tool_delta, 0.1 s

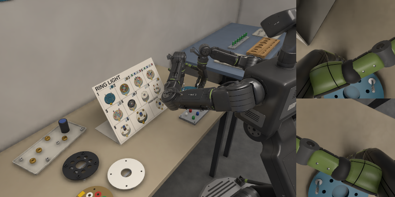R 265 719 1246, -58 73 -37, 61 69 39, 80, tips 123 11 37, 21 106 124, 8 107 125, -10 109 120, -29 103 103. L 201 718 1203, 57 73 37, 61 -68 40, 81, tips 123 -11 37, 21 -106 124, 7 -109 126, -12 -109 121, -29 -103 103. Base. Camera 1614, -1 55 83, 100 2 0

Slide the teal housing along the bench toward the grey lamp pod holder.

R501502497502500500497t500500500i499499500m491493504r498499501l501502499 L501501499497500500483t500500500i500500500m503517502r498505502l501498499 B500500500
